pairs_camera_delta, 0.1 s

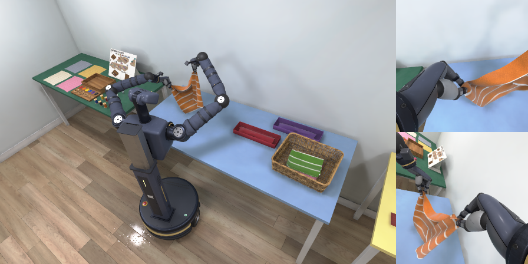R -26 -446 1761, 0 54 84, -39 -77 50, 0, tips 13 38 126, 17 51 126, 6 45 63, -11 43 56, -22 42 51. L -218 -367 1980, 56 66 50, -31 73 -62, 0, tips 13 -40 125, 17 -51 125, 7 -45 63, -10 -43 56, -22 -42 51. Base. Camera 1336, -10 -72 -69

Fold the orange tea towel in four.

R: position x=+1 y=+7 z=+6 rotation rx=-0.8 ry=-5.8 rz=-5.5 thumb thumb_x=+2 thumb_y=+15 thumb_z=-5 index index_x=+2 index_y=-12 index_z=-5 middle middle_x=+0 middle_y=+0 middle_z=+0 ring ring_x=+0 ring_y=+0 ring_z=+0 little little_x=+1 little_y=-1 little_z=+0 | L: position x=-18 y=-9 z=-9 rotation rx=+1.1 ry=-1.8 rz=+1.7 thumb thumb_x=+3 thumb_y=-14 thumb_z=-4 index index_x=+2 index_y=+12 index_z=-4 middle middle_x=+0 middle_y=+0 middle_z=+0 ring ring_x=+0 ring_y=+0 ring_z=+0 little little_x=+0 little_y=+0 little_z=+0 | base forward=+0 left=+0 turn_left=+0.0
